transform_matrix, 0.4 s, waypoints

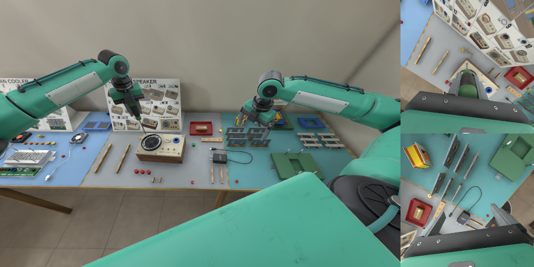R 424 -373 185, 0 0 -100, -94 -34 0, 110. L 667 83 223, 4 2 -100, 11 -99 -1, 29. Base. Head -20 49. Camera 128 -28 612, 62 -23 -75, -34 -94 0
right matrix: 0.340 -0.940 0.004 0.424 -0.940 -0.340 0.003 -0.373 -0.001 -0.004 -1.000 0.185; gripper: 0.110
left matrix: 0.993 0.113 0.038 0.667 0.112 -0.994 0.018 0.083 0.039 -0.013 -0.999 0.223; gripper: 0.029
base: 0.000 0.000 0.000
head: -0.351 0.849

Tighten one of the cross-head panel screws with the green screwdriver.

right matrix: 0.352 -0.936 0.002 0.424 -0.936 -0.352 -0.001 -0.374 0.002 -0.001 -1.000 0.184
left matrix: 0.679 -0.733 0.034 0.665 -0.733 -0.680 -0.016 0.079 0.035 -0.014 -0.999 0.221; gripper: 0.000
base: 0.000 -0.001 0.000
head: -0.352 0.849
